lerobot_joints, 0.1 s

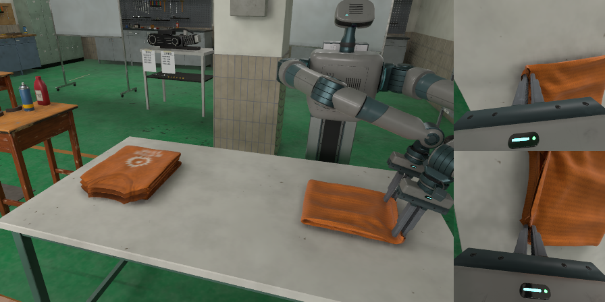R joints 92 -20 -110 69 -81 86 -92, 515 193 23, 0 -24 -97, -1 -97 24, 9. L joints 88 33 -101 76 102 -68 39, 714 186 24, 0 -24 -97, 0 -97 24, 7. Torso joints 655. Base. Camera 1584 -109 627, -88 -25 -41, -28 96 1
{"right_j1.pos": 92.5, "right_j2.pos": -19.9, "right_j3.pos": -109.7, "right_j4.pos": 69.3, "right_j5.pos": -81.2, "right_j6.pos": 85.7, "right_j7.pos": -92.1, "right_grip.pos": 7, "left_j1.pos": 87.8, "left_j2.pos": 33.0, "left_j3.pos": -101.2, "left_j4.pos": 75.7, "left_j5.pos": 102.1, "left_j6.pos": -68.1, "left_j7.pos": 39.3, "left_grip.pos": 6, "t1.pos": 655.0, "forward.pos": 0.0, "left.pos": 0.0, "turn_left.pos": 0.0}

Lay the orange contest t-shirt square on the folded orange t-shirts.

{"right_j1.pos": 93.8, "right_j2.pos": -17.7, "right_j3.pos": -108.2, "right_j4.pos": 72.9, "right_j5.pos": -80.9, "right_j6.pos": 84.7, "right_j7.pos": -91.0, "right_grip.pos": 4, "left_j1.pos": 89.4, "left_j2.pos": 32.2, "left_j3.pos": -101.6, "left_j4.pos": 76.1, "left_j5.pos": 101.6, "left_j6.pos": -70.1, "left_j7.pos": 40.9, "left_grip.pos": 3, "t1.pos": 654.7, "forward.pos": 0.1, "left.pos": -0.1, "turn_left.pos": 0.0}
